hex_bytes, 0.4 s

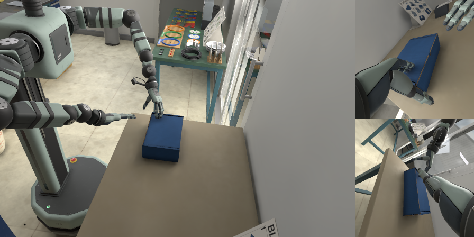R -194 698 761, 32 95 0, 61 -21 76, 26, tips 47 87 63, 22 121 81, 3 130 84, -15 121 82. L -71 715 931, -23 94 -25, -72 1 69, 81, tips 12 10 103, 18 -88 104, 3 -90 105, -10 -90 102. Base. Camera 1628, 6 62 78, 100 -9 0

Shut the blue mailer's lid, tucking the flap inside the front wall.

7FB801804800800800AFA80080080080080080080080080080080080083980A768800800800011800800800800800800800800800800800800800800800
